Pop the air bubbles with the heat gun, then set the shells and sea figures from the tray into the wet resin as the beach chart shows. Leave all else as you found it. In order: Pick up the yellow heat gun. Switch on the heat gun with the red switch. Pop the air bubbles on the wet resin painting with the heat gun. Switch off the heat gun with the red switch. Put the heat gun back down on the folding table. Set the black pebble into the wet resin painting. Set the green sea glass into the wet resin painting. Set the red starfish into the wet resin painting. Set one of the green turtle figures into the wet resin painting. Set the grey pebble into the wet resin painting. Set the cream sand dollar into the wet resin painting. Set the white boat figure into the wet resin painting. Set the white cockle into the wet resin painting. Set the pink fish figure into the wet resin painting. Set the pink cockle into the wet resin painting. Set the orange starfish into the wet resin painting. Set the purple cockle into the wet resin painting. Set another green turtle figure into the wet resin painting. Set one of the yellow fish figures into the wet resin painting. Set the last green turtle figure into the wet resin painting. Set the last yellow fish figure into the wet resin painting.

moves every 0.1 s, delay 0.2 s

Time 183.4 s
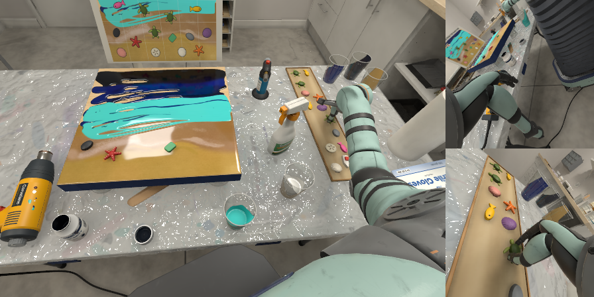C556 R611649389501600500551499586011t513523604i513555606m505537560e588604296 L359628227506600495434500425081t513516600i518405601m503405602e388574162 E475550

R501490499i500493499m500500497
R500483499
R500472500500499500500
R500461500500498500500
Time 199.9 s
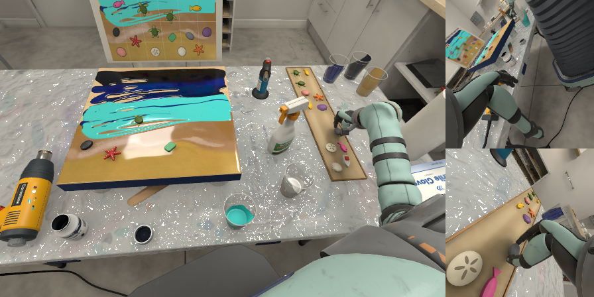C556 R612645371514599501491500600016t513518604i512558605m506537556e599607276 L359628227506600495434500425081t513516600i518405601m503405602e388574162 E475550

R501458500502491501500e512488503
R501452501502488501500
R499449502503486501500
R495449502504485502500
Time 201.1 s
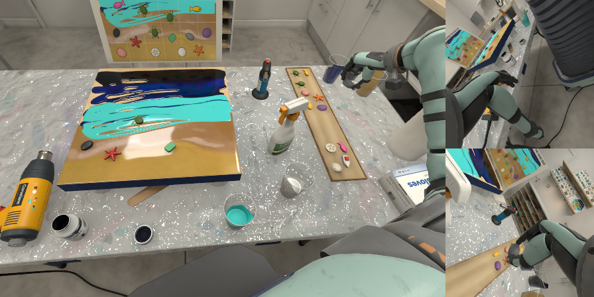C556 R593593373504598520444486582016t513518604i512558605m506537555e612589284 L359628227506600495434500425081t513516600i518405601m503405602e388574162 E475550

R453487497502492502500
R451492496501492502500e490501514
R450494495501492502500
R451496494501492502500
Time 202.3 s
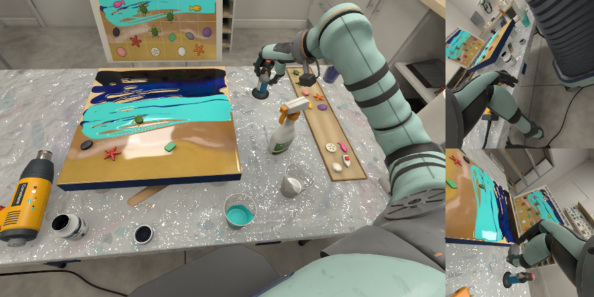C556 R527587361496598521419484557016t513519604i512557605m506537555e598587304 L359628227505600495434500425081t513516600i518405601m503405602e388574162 E475550

R462512470497494497500e481504512
R464516471497494497500
R466521474497494497500
R468526478498494497500e475517503
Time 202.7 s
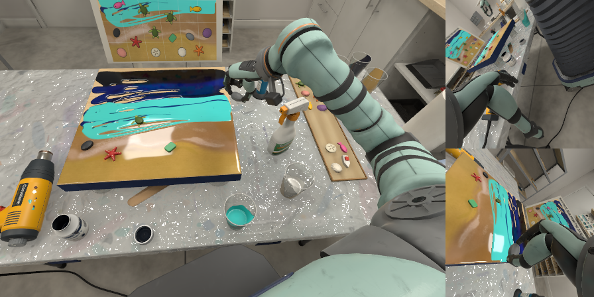C556 R510594348500599517414491550016t513519604i512557605m506537555e590589310 L359628227506600495434500425081t513516600i518405601m503405602e388574162 E475550

R470532481498494497500
R472535483498495497500
R476532485499495498500
R481528488499496498500
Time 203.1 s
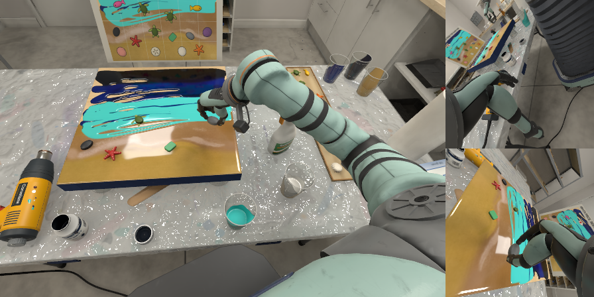C556 R496607340504599514410498543016t513519604i512557605m506537555e580597310 L359628227506600495434500425081t513516600i518405601m503405602e388574161 E475550

R487521491499498499500e487514491
R493514495500499500500
R498506497
R500501499
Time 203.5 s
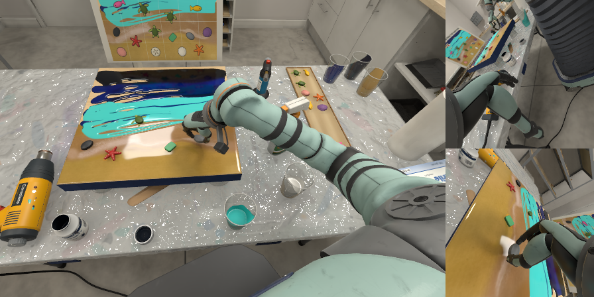C556 R489618336506599513408500539016t513519604i513557605m506537555e574603306 L359628227506600495434500425081t513516600i518405601m503405602e388574162 E475550

R501499500
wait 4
R502499500
hold
hold
hold
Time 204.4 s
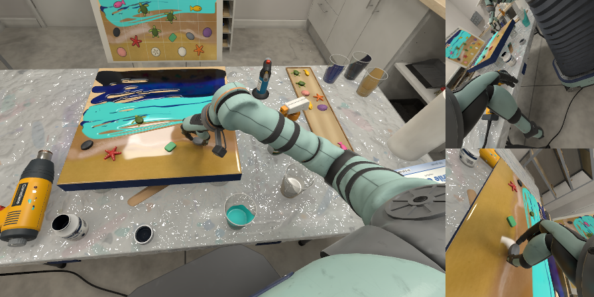C556 R489619336505599513408500539016t513519604i513557605m506537555e574603306 L359628227506600495434500425081t513516600i518405601m503405602e388574162 E475550

R502500499
R502501499
R501503499
R501504500500499500500
R502503500
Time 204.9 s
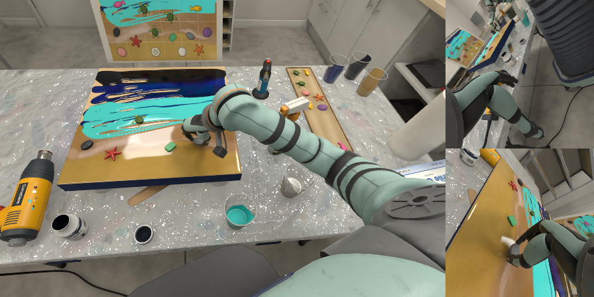C556 R489620336505599513408500539016t513519604i513557605m506537555e574604305 L359628227506600495434500425081t513516600i518405601m503405602e388574162 E475550

R502501500
R501500500
hold
hold
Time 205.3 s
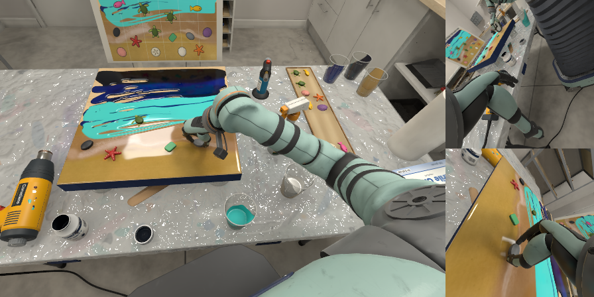C556 R490621336505599513408500538016t513519604i513557605m506537555e575604305 L359628227506600495434500425081t513516600i518405601m503405602e388574162 E475550

hold
Rt500502500i500498500
Rt500499500i500499500
Ri500501500
Rt500498500i500502500
Rt500496500i500506500m500500502
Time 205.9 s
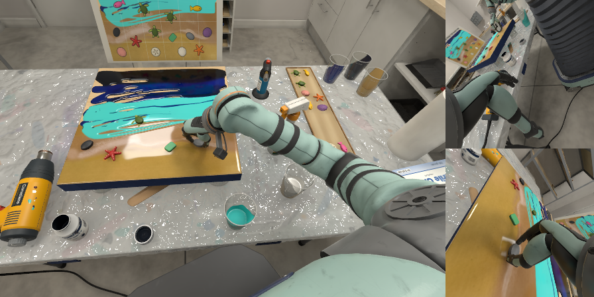C556 R489621336505599513408500538016t513518604i512558605m506537555e575604305 L359628227506600495434500425081t513516600i518405601m503405602e388574162 E475550

Rt500495500i500508500m500500504
Rm500500505
Rm500500504
Rm500500503
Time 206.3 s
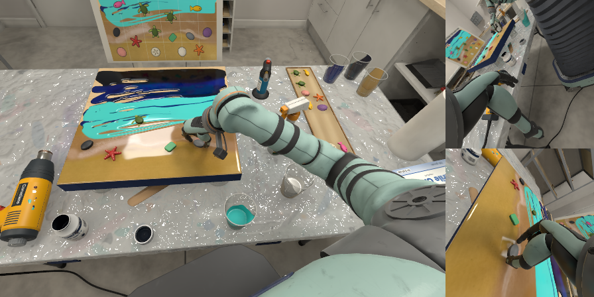C556 R489621336505599513408500538022t513515604i512563605m506536557e575604305 L359628227506600495434500425081t513516600i518405601m503405602e388574162 E475550

hold
hold
hold
R503492501t500496500i500503500
R505484503500501501500
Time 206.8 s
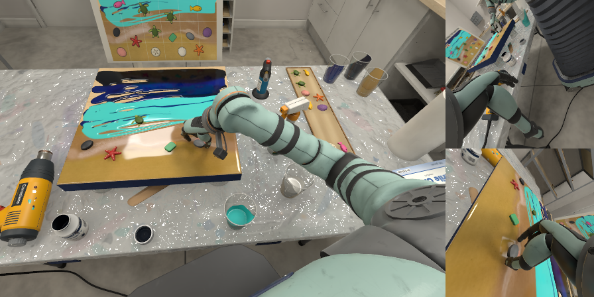C556 R489621336505599513408500538026t513513604i512566605m506536562e575604305 L359628227506600495434500425081t513516600i518405601m503405602e388574162 E475550

R510477505500504501500
R517471508499507501500
R523465511499511501500
R527461513498514501500e513477514
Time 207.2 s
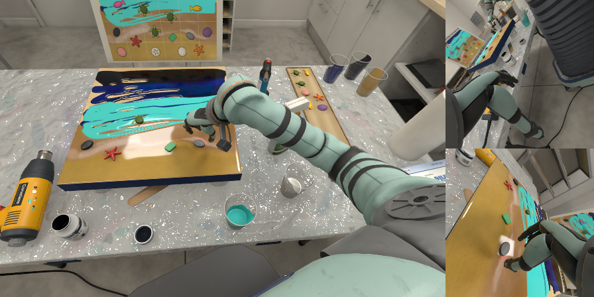C556 R494612338505599513410499544031t513509604i512569605m506536562e577599308 L359628227506600495434500425081t513516600i518405601m503405602e388574162 E475550

R529462515498515501500
R531465517498515501500
R534470522498515500500
R537477526499513500500e520481500
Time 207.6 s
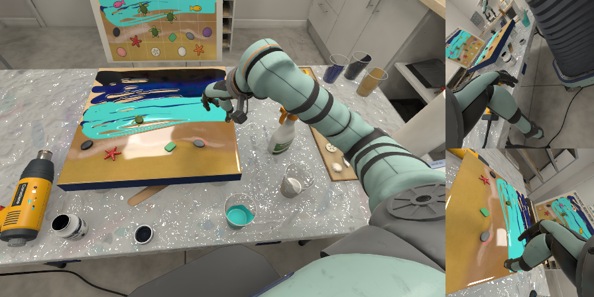C556 R506596345505599509422499562031t513509604i512569605m506536562e585588314 L359628227506600495434500425081t513516600i518405601m503405602e388574162 E475550

R539484528499512501500
R540489528499511501500
R542490526500509500500e519493491
R544490524500509500500
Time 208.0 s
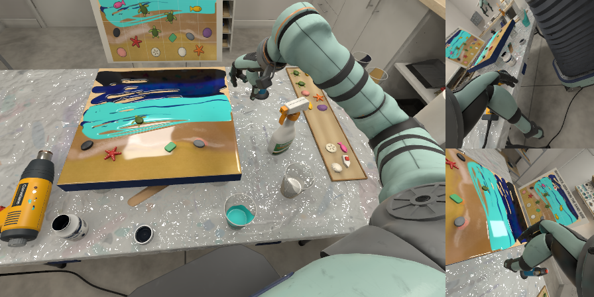C556 R520589355505600506434499575031t513509604i512569605m506536562e592582313 L359628227506600495434500425081t513516600i518405601m503405602e388574162 E475550

R546491521500509501500e518495488
R548493519500509501500
R549496515500509500500e516499485
R549498511500508500500
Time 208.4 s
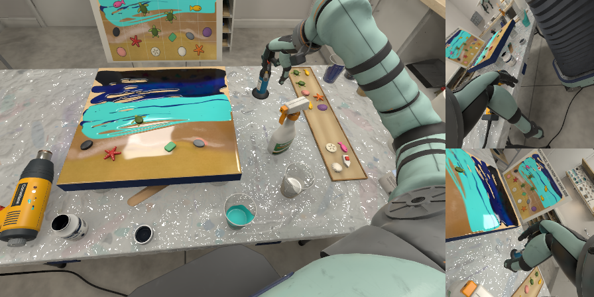C556 R543585367504600504446499584031t513509604i512569605m506536562e603578306 L359628227506600495434500425081t513516600i518405601m503405602e388574161 E475550

R550500506500508500500
R550502502500508500500e514504480
R550505499499508500500
R550509496499507500500e511510478
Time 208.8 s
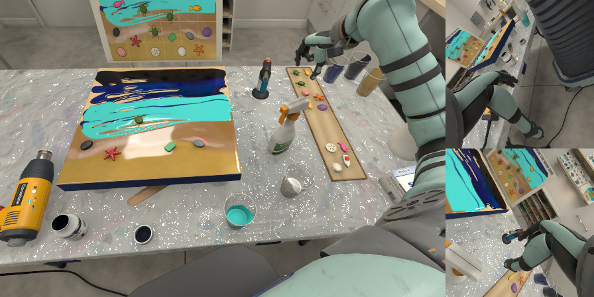C556 R565585370503600503457498590031t513509604i512569605m506536562e610579298 L359628227506600495434500425081t513516600i518405601m503405602e388574162 E475550

R549514494500507500500
R546519492500508500500
R542525488499508500500
R538531486499507500500e498524473
